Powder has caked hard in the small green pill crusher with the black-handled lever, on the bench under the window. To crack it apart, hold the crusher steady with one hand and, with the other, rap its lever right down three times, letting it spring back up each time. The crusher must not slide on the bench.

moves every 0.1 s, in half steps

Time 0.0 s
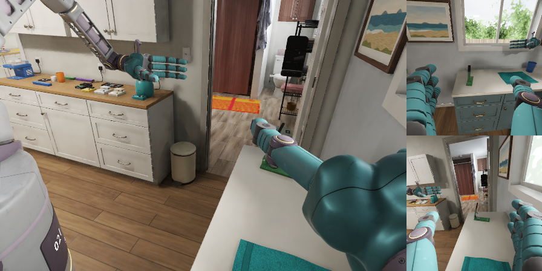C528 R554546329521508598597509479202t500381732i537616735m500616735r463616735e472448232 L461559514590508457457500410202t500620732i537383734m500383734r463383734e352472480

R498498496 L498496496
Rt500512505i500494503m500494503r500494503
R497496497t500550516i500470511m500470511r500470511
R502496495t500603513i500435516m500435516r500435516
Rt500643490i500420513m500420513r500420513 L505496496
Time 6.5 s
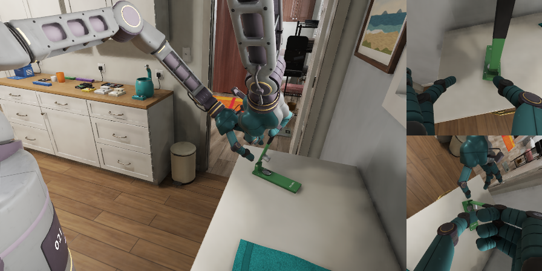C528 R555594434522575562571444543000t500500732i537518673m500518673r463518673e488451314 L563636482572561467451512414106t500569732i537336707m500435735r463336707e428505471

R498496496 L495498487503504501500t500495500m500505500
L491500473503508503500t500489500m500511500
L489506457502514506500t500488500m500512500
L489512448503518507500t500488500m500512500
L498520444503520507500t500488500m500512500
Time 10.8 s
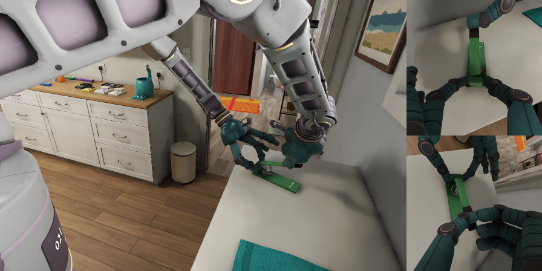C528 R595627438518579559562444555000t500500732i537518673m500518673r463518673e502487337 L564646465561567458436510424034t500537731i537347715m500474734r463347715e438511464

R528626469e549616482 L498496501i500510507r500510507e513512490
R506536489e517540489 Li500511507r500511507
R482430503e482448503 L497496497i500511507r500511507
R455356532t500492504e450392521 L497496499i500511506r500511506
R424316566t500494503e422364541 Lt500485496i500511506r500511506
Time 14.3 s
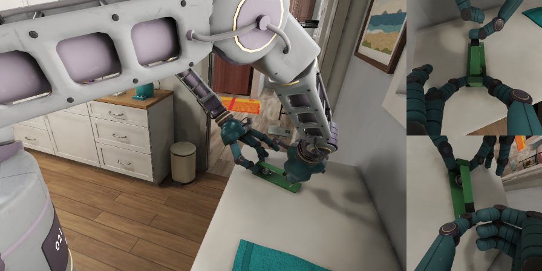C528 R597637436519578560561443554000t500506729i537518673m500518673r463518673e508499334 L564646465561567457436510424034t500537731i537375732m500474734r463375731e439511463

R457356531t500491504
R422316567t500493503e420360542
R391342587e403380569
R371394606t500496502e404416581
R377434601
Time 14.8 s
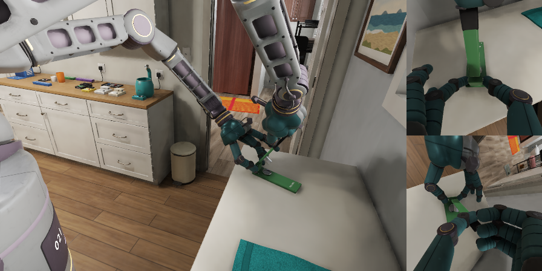C528 R575603454521577561561441553000t500498733i537518673m500518673r463518673e491470340 L564646465561566457435510424034t500537731i537375732m500474734r463375731e439511463

R416470568
R468486526 L498496496
Rt500502499
R501494497 L498496496
hold
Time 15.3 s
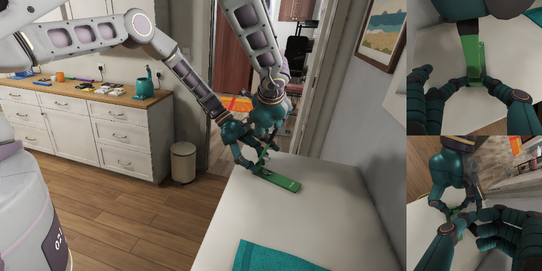C528 R568601461520577560561442554000t500498733i537518673m500518673r463518673e484466346 L564646465561567457436510424034t500537731i537375732m500474734r463375732e439510463

Rt500502499
hold
R497494493
hold
hold
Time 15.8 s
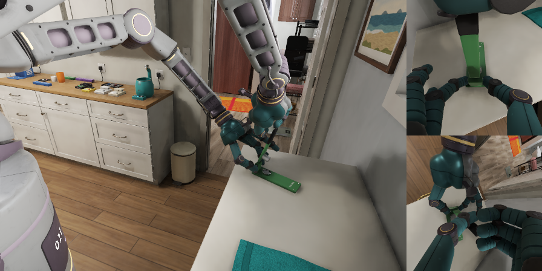C528 R567600461521577560561442554000t500500732i537518673m500518673r463518673e484465346 L564646465561567457436510424034t500537731i537375732m500474734r463375731e439511463

hold
R492490490 L499492498t500488496m500517494
R485482480 L498490496t500496499m500506498
R476474469 L500488496t500501500m500499500
R471470462 L500488496m500499500
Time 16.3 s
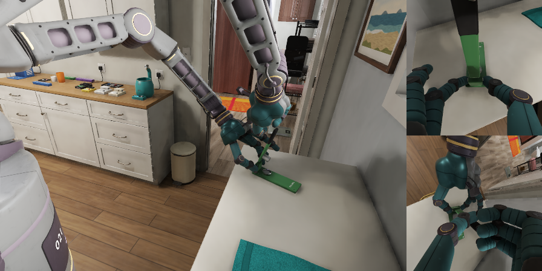C528 R565598458521577560561442553000t500500732i537518673m500518673r463518673e483462342 L564646465561567457436510424036t500537732i537375732m500473734r463375732e439510463

R466468456500500500500 L497488499t500502500m500499500
R465466452 L492488501t500502500m500498500
R463466448 L485482506t500506500i500493497m500493500r500493497
R464466450 L477474512t500512500i500480489m500483500r500480489
R464466450 L467460520t500516500i500478488m500480500r500478488
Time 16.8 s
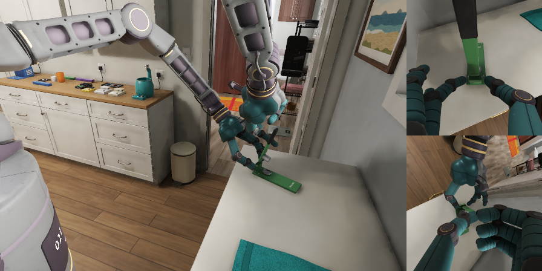C528 R556589446522576560561441553000t500500732i537518673m500518673r463518673e481450329 L561642467561567458436511424056t500546732i537363726m500462734r463363726e437507464

R464466450 L460448528t500518500i500478486m500480500r500478486
R463466448 L452436531t500519500i500481487m500481500r500481487
R465468447e475468476 L450428530t500515500i500484488m500485500r500484488
R467472451e476472480 L450422532t500508500i500489491r500489491
R472476458e480478482 L452424531t500502500
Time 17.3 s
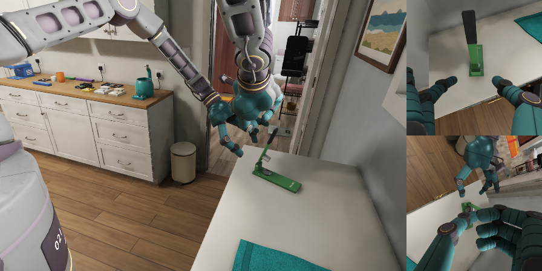C528 R547582434522577560561441553000t500500732i537518673m500518673r463518673e476440317 L550625476562566459437511423100t500566732i537338708m500438734r463338708e427492467

R479482465e485484489 L459434526
R484484476e488490498 L469448519
R490492487e492496508 L484468509
Re496502512
hold
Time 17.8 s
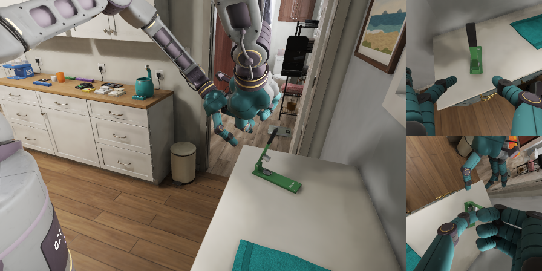C528 R544580430521577560561442553000t500500732i537518673m500518673r463518673e473437313 L544617479561567458436511424100t500566732i537336707m500437734r463336707e422484467

hold
hold
L497494497
hold
R498496496
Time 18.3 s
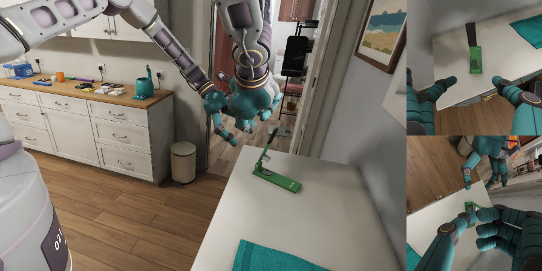C528 R544580430521577560561442554000t500500732i537518673m500518673r463518673e473437313 L544617479561567457436510424100t500566732i537336707m500437734r463336707e422485467

L498496496
hold
L498494496
hold
hold
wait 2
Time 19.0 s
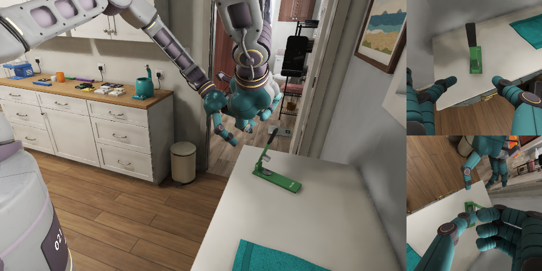C528 R544580430521577560561442554000t500500732i537518673m500518673r463518673e473437313 L544617479561567457436510424100t500566732i537336707m500437734r463336707e422484467

hold
hold
hold
hold
hold
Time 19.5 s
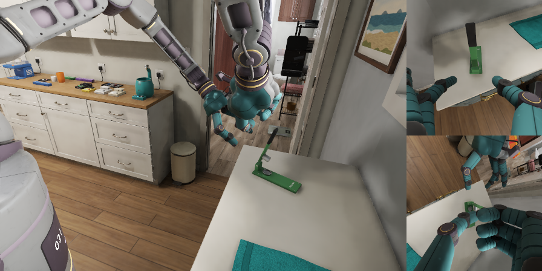C528 R544580430521577560561442554000t500500732i537518673m500518673r463518673e473437313 L544617479561567457436510424100t500566732i537336707m500437734r463336707e422485467

done
